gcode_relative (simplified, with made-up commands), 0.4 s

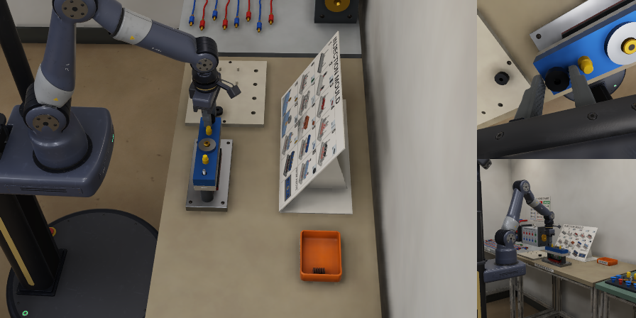R 467 69 141, 0 0 -100, -17 -99 0, 34. Base. Camera 698 -1220 1523, -8 64 -77, 100 8 -4

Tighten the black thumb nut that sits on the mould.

G91 G1 X-0.1 Y-0.5 Z-0.2 A0.0 B0.0 C0.1 S20.5
